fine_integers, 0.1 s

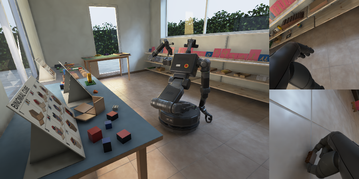R 265 -317 17, -30 -17 -94, 60 -80 -5, 15, tips 15 27 125, 14 70 126, 6 44 74, -10 41 66, -21 39 59. L 377 342 880, 0 0 -100, -100 0 0, 96, tips 15 12 123, 21 -106 124, 4 -106 125, -13 -107 122, -28 -104 102. Base. Camera -1587 -675 1146, 70 63 -34, 65 -75 -6
26493,-31710,1667,28709,9686,-5344,1489,1497,2716,12464,1447,7037,12626,617,4373,7377,-1020,4071,6601,-2132,3916,5943,37715,34242,87996,-22225,22140,-21,9600,1504,1200,12308,2110,-10567,12423,402,-10621,12530,-1255,-10690,12154,-2815,-10438,10222,0,0,0

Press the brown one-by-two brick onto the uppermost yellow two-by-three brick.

26416,-31631,1624,28749,9704,-5368,47,1598,4111,12064,1699,5424,12168,613,4374,7139,-1020,4070,6316,-2069,3914,5695,37727,34227,88009,-22221,22139,-10,9600,1502,1197,12309,2112,-10565,12424,402,-10618,12530,-1256,-10691,12154,-2815,-10435,10223,7,19,4
